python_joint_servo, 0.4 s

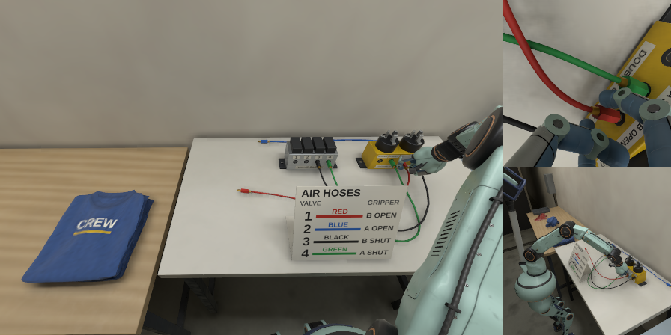R joints 53 49 73 31 41 -61, 450 -515 57, 36 -8 -93, 91 -19 37, 34, tips 0 28 102, 20 11 147, -20 11 146. Torso joints 281. Base. Camera 49 192 670, 66 -15 -74, -22 -98 0
arm.servo_j([0.920, 0.848, 1.267, 0.536, 0.710, -1.062])
arm.gripper.move(0.034)
arm.move_thumb(0.000, 0.028, 0.102)
arm.move_index(0.020, 0.011, 0.147)
arm.move_middle(-0.020, 0.011, 0.146)
torso.move(0.281)
base.move(0.000, 0.000, 0.000)

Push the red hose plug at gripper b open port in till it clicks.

arm.servo_j([0.919, 0.848, 1.265, 0.533, 0.713, -1.059])
arm.gripper.move(0.023)
arm.move_index(0.011, 0.006, 0.143)
arm.move_middle(-0.011, 0.006, 0.142)
